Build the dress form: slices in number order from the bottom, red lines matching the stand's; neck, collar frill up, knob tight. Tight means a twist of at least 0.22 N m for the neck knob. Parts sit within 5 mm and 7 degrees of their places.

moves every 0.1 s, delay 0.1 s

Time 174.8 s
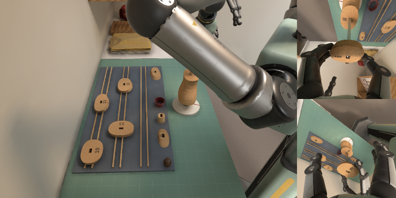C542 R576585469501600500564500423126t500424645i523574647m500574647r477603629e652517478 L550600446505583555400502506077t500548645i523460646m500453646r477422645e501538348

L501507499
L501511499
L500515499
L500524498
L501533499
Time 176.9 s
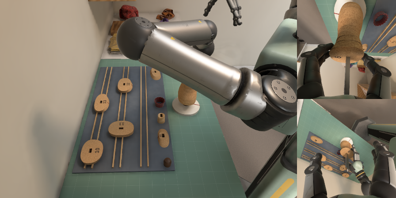C542 R577585469501600500564500423126t500424645i523574647m500574647r477603629e652517479 L550641446504583556400501506077t500548645i523460646m500453646r477422645e492559361

L500498498t500501500i500499500m500499500
L500492492497500500500t500501500i500498500m500499500
L500486486493500500500t500503500i500497500m500497500
L499482480490500501500t500508500i500491500m500493500r500492496
L498482475489499501500t500513500i500485500m500490500r500486492
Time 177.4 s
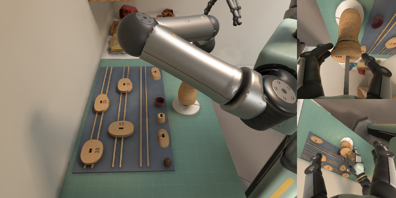C542 R576585469501600500564500423126t500424645i523574647m500574647r477603629e652517478 L550638443505586551400502506082t500550645i523458646m500450646r477422645e493556360

L498485473488499501500t500512500i500485500r500484491
L498488474489500501500t500507500r500485490
L493492482493500501500t500502500r500489491
L486495491r500492494e498497485
L474495493500500499500
